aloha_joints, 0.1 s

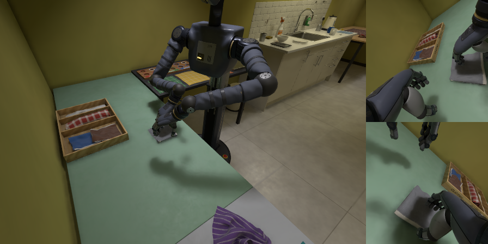R joints 33 16 -67 109 4 -103 82, 444 -27 54, -6 1 -100, 95 -30 -6, 60, tips 15 9 124, 21 84 125, 4 84 125, -13 84 121, -28 87 110. L joints 82 39 -100 89 97 -36 -25, 582 92 145, 8 -3 -100, -40 92 -6, 56, tips 15 -12 125, 21 -82 125, 4 -83 126, -13 -83 122, -27 -85 109. Torso joints 757. Base. Camera 1058 568 732, -63 -48 -61, -62 78 2
[1.429, 0.686, -1.740, 1.546, 1.697, -0.625, -0.438, 0.58, 0.015, -0.012, 0.125, 0.021, -0.082, 0.125, 0.004, -0.083, 0.126, -0.013, -0.083, 0.122, -0.027, -0.085, 0.109, 0.581, 0.287, -1.171, 1.894, 0.067, -1.794, 1.437, 0.62, 0.015, 0.009, 0.124, 0.021, 0.084, 0.125, 0.004, 0.084, 0.125, -0.013, 0.084, 0.121, -0.028, 0.087, 0.110, 0.757, 0.000, 0.000, 0.000]

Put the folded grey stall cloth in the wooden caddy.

[1.429, 0.686, -1.740, 1.546, 1.697, -0.625, -0.438, 0.58, 0.015, -0.012, 0.125, 0.021, -0.082, 0.125, 0.004, -0.082, 0.126, -0.013, -0.083, 0.122, -0.027, -0.085, 0.109, 0.573, 0.284, -1.183, 1.897, 0.051, -1.795, 1.447, 0.62, 0.015, 0.010, 0.124, 0.021, 0.084, 0.125, 0.004, 0.084, 0.125, -0.013, 0.085, 0.121, -0.028, 0.087, 0.110, 0.757, 0.000, 0.000, 0.000]
